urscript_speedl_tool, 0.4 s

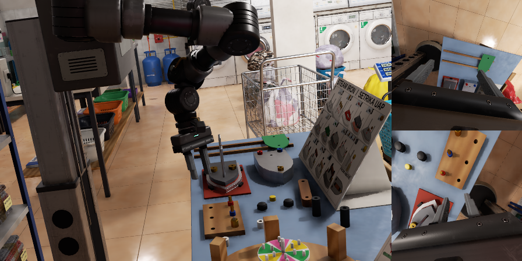R -44 477 1207, 13 98 -17, -79 0 -61, 36. L 4 254 1747, -1 100 0, 100 1 2, 103. Base. Camera 582, -3 28 96, 99 12 0

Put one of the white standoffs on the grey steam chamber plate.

speedl(in_tool([0.225, -0.006, 0.059, 0.14, 0.26, -0.45]), a=5) # right
rq_move(172) # right
speedl(in_tool([0.000, 0.000, 0.000, 0.00, 0.00, 0.00]), a=5) # left
rq_move(16) # left
set_base([0.000, 0.000, 0.000])
